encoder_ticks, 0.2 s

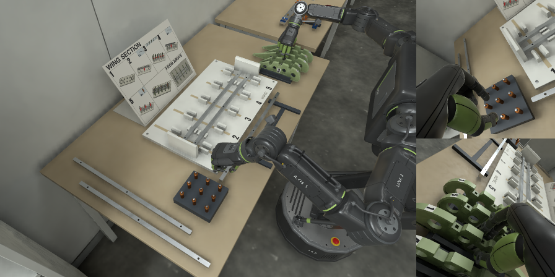R joints 74 61 -74 66 122 -83 -84, 494 -371 52, 0 6 -100, 9 99 6, 21, tips 15 29 125, 23 65 125, 6 65 125, -10 40 66, -21 39 59. L joints 66 81 -46 96 79 -73 13, 483 475 186, 0 1 -100, -100 0 0, 12, tips 15 -28 125, 15 -65 125, 7 -44 74, -10 -40 66, -21 -39 60. Torso joints 377. Base. Camera 343 897 884, 26 -56 -78, -90 -43 0
2884,2744,1205,2800,3439,1107,1089,21,15,29,125,23,65,125,6,65,125,-10,40,66,-21,39,59,2795,2973,1519,3141,2952,1213,2195,12,15,-28,125,15,-65,125,7,-44,74,-10,-40,66,-21,-39,60,377,0,0,2048

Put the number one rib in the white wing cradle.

2882,2743,1205,2799,3439,1109,1086,21,15,29,125,24,65,126,6,65,125,-10,40,67,-21,39,59,2795,2973,1519,3140,2952,1213,2195,11,15,-28,125,15,-66,126,7,-44,75,-10,-40,66,-21,-39,60,377,0,0,2048
